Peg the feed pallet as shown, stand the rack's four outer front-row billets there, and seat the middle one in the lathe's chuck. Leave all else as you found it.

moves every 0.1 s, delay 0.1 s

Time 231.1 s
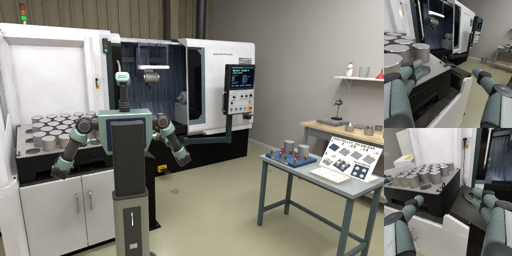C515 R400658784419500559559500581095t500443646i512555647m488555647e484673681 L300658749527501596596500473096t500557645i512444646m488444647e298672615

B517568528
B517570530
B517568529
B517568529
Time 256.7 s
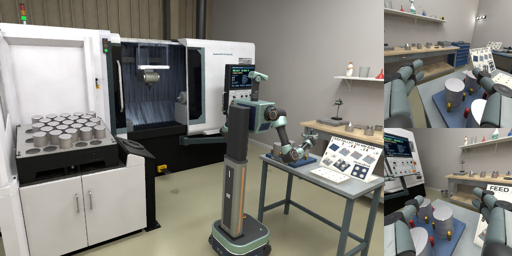C515 R770660803540500591591500460095t500443645i512555647m488555647e686674700 L717660892600501493493500400095t500557645i512444646m488445646e586674864

hold
R499499500
hold
hold
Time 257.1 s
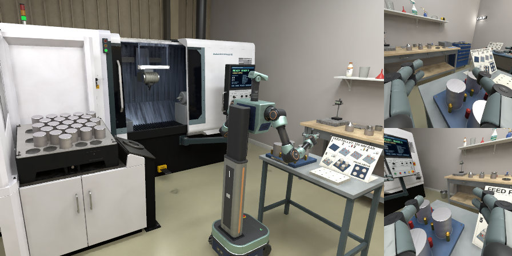C515 R771659802541500591591500459095t500443645i512555647m488555647e687673698 L716659893600501494494500400095t500557645i512444646m488445646e586673866

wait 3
B499500501
B493501506
B483502514
L496499499 B472504524
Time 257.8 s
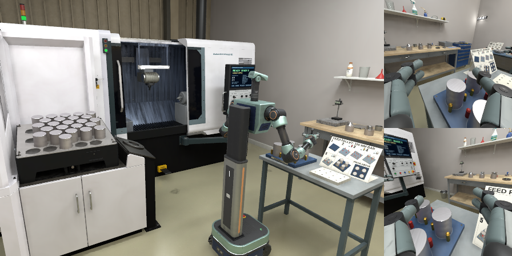C515 R770659803540500592592500460095t500443645i512555647m488555647e687673698 L716659893600501494494500400095t500557645i512444646m488445646e584673865

L493497498 B463505532
B453506540
B445506547
B439506552
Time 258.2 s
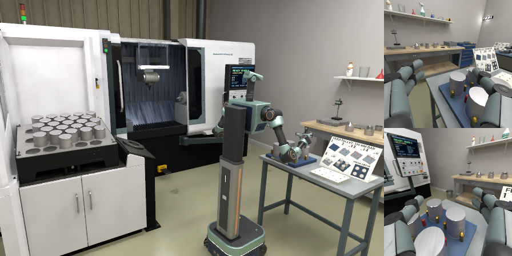C515 R754659810532499595595500468095t500443645i512555647m488555647e680672697 L692659895600501503503500400095t500557645i512444646m488445646e563673856

B434506556
B431506559
B427507563
B428507563
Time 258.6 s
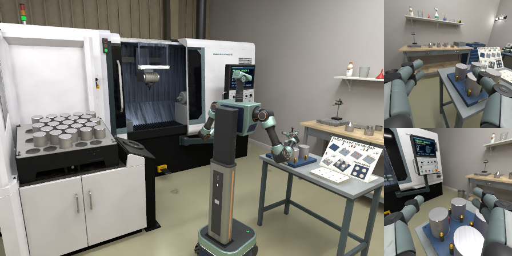C515 R723659818517500599599500483095t500443645i512555647m488555647e667673696 L648659892598501518518500402095t500557645i512444646m488445646e528673834

B428507563
B431506560
B434506557
B440506552
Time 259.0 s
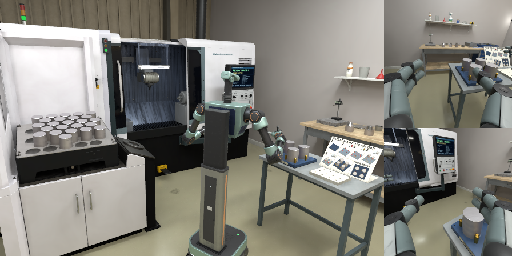C515 R687659821500499600600500500095t500443645i512555647m488555647e654673692 L600659882593501535535500407095t500557645i512444646m488445646e493673803

B447506546
B455505539
B462504532
B474503523
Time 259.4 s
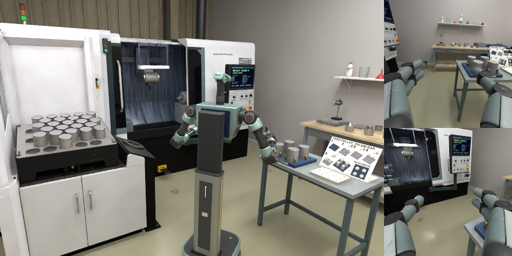C515 R660659819486499599599500514095t500443645i512555647m488555647e645673687 L566659867588501548548500412095t500557645i512444646m488445646e470673775

B483503515
B493502507
B496505506
B493511513
